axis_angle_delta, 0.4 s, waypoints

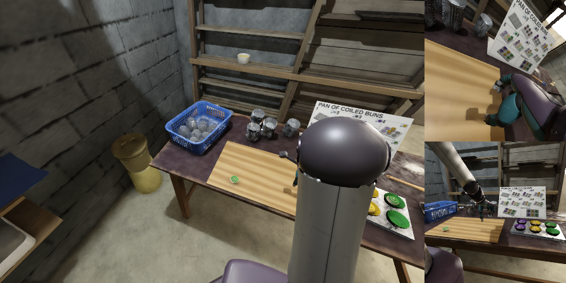R 546 -29 97, 0 0 -100, 92 -40 1, 62, tips 15 8 125, 23 85 126, 7 85 126, -10 40 66, -21 39 60. Camera 18 184 744, 66 26 -70, 36 -93 0

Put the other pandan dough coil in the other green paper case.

position: -3.5 15.9 0.2; rotation: 0.00 0.01 1.00 19.9; gripper: 6.2; thumb: 0.0 0.0 0.0; index: 0.0 0.0 0.0; middle: 0.0 0.0 0.0; ring: 0.0 0.0 0.0; little: 0.0 0.0 0.0
